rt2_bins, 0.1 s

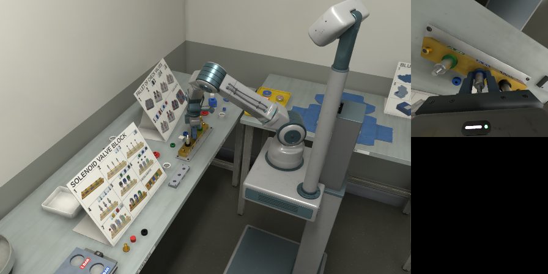R 543 -95 52, 0 1 -100, -55 83 0, 29. Base. Camera -126 1231 1148, 33 -73 -60, -91 -42 1

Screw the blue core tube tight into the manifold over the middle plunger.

0 128 128 128 128 127 84 216 128 128 128
